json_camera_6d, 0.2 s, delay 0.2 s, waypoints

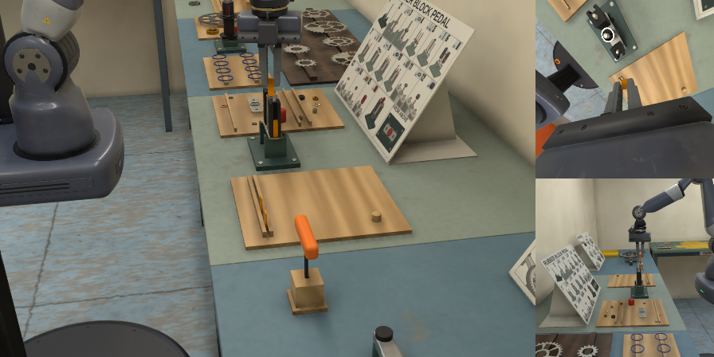R 6 -183 1214, 2 88 47, 99 3 -11, 11. Base. Camera 1456, -2 -88 -47
{"arm": {"position": [0.006, -0.183, 1.214], "rotation": [0.109, -0.469, 0.876, 0.994, 0.033, -0.106], "gripper": 0.011}, "base": [0.000, 0.000, 0.000]}

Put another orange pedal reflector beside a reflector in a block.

{"arm": {"position": [0.009, -0.195, 1.224], "rotation": [-0.021, -0.472, 0.881, 1.000, -0.024, 0.011], "gripper": 0.011}, "base": [0.000, 0.000, 0.000]}
